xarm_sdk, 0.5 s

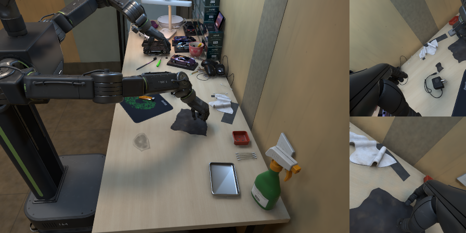R 704 -94 26, 0 1 -100, 95 -30 0, 17, tips 12 19 105, 13 59 105, 5 37 62, -9 34 55, -18 33 50. L 538 183 205, 0 0 -100, -100 0 0, 81, tips 13 10 103, 18 -89 104, 3 -90 105, -11 -90 102, -24 -88 86. Camera 538 -867 696, 6 76 -64, 100 -7 0
right.set_servo_cartesian([704.3, -94.1, 26.0, -179.9, -0.3, 72.6])
right.set_gripper_position(176)
right.move_thumb(12.4, 18.7, 104.7)
right.move_index(12.9, 59.5, 105.4)
right.move_middle(5.3, 36.6, 62.4)
right.move_ring(-8.5, 34.1, 55.2)
right.move_little(-17.8, 32.9, 50.1)
left.set_servo_cartesian([538.4, 183.1, 205.4, 179.9, 0.0, -90.0])
left.set_gripper_position(850)
left.move_thumb(12.6, 10.3, 103.3)
left.move_index(17.7, -89.0, 104.3)
left.move_middle(3.3, -89.5, 105.2)
left.move_ring(-10.5, -90.1, 102.1)
left.move_little(-23.7, -87.9, 85.7)

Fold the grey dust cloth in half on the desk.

right.set_servo_cartesian([706.7, -98.0, 20.1, -179.9, -0.3, 72.5])
right.set_gripper_position(171)
right.move_thumb(12.2, 19.2, 104.8)
right.move_index(13.1, 59.7, 105.3)
right.move_middle(5.3, 36.6, 63.1)
right.move_ring(-8.6, 34.2, 55.0)
right.move_little(-17.2, 32.5, 50.4)
left.set_servo_cartesian([538.5, 182.9, 205.3, 180.0, 0.0, -90.0])
